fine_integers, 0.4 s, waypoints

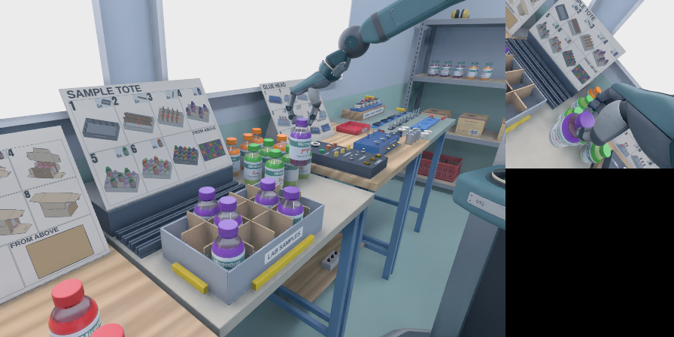R 371 -422 215, -1 1 -100, 57 -82 -1, 28, tips 15 25 124, 21 69 125, 4 68 125. Base. Camera 888 293 412, -42 -83 -37, -90 44 3
37135,-42183,21499,-29901,-9418,69,2801,1523,2516,12428,2057,6881,12518,356,6753,12516,0,0,0

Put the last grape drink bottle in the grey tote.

51336,-38084,20285,-28669,-12842,-97,1337,1717,4594,11832,2003,5485,12122,454,6076,12220,3,-2,4
